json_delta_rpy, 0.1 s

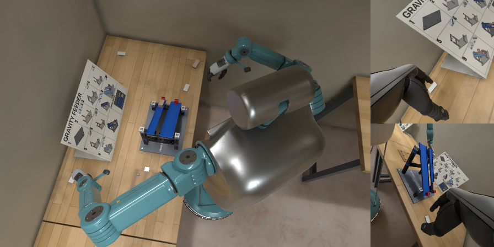R 410 -139 210, 0 0 -100, 25 97 0, 21, tips 15 22 125, 15 73 125, 6 43 74. L 301 621 94, 0 0 -100, -88 -47 0, 52, tips 15 0 125, 15 -92 128, 6 -44 74. Base. Camera -54 364 1282, 29 -22 -93, -50 -86 5

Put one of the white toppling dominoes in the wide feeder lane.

{"right": {"grip": 0.23}, "left": {"position": {"x": 5.1, "y": 6.7, "z": -4.7}, "rotation": {"roll": 0.1, "pitch": -0.1, "yaw": 1.0}, "grip": 0.46, "thumb": {"thumb_x": 0.0, "thumb_y": -3.6, "thumb_z": -5.3}, "index": {"index_x": 0.0, "index_y": 0.9, "index_z": -1.2}}}
